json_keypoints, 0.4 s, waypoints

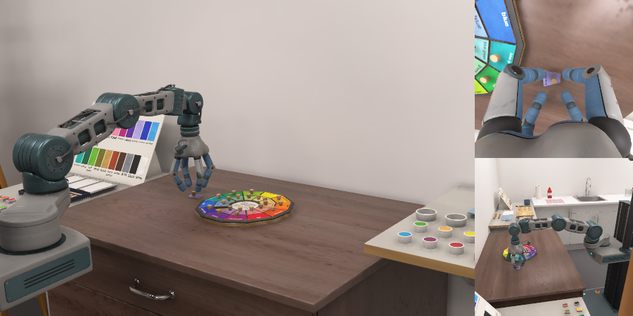R 735 86 895, 0 0 -100, 43 90 0, 49, tips 0 -34 157, 35 0 158, 0 34 158, -34 0 157. Base. Camera -853 -1314 1508, 77 59 -25, 60 -80 -5
{"arm": {"points": [735.5, 85.6, 1015.2, 720.3, 54.7, 895.1, 750.2, 117.1, 895.2], "thumb": [0.0, -34.5, 157.3], "index": [34.5, 0.0, 157.7], "middle": [0.0, 33.7, 158.0], "ring": [-34.3, 0.0, 157.4]}, "base": [0.0, 0.0, 0.000]}

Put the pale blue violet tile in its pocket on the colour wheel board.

{"arm": {"points": [735.3, 86.5, 995.3, 728.3, 72.2, 875.3, 741.8, 101.0, 875.3], "thumb": [0.0, -14.8, 157.5], "index": [13.9, 0.0, 157.9], "middle": [0.0, 13.1, 157.2], "ring": [-15.5, 0.0, 157.6]}}
